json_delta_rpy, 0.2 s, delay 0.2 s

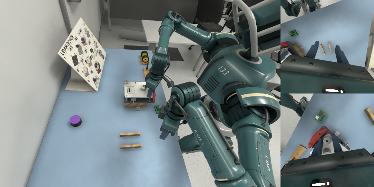R 383 54 126, 0 0 -100, 36 93 0, 31. L 319 292 200, 0 0 -100, 26 97 0, 54. Base. Camera 436 550 675, 0 -66 -75, -98 -14 12

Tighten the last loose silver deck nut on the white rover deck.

{"right": {"grip": 0.20}}
